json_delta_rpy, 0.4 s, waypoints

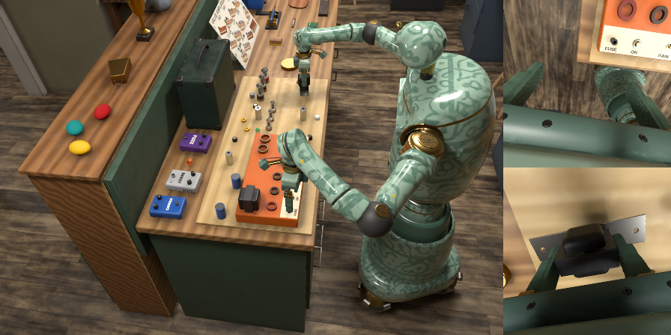R 564 -379 899, -1 0 -100, -24 97 0, 66. L 440 399 1043, 0 0 -100, 0 -100 0, 110. Base. Camera 248 1226 2079, 25 -64 -73, -96 -28 -8

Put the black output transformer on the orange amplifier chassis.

{"right": {"position": {"x": -19.1, "y": 62.8, "z": 34.5}, "rotation": {"roll": -0.3, "pitch": -0.3, "yaw": 38.1}, "grip": 0.49}, "left": {"position": {"x": -0.2, "y": 0.8, "z": -0.5}, "rotation": {"roll": -0.2, "pitch": -0.3, "yaw": 0.0}}}
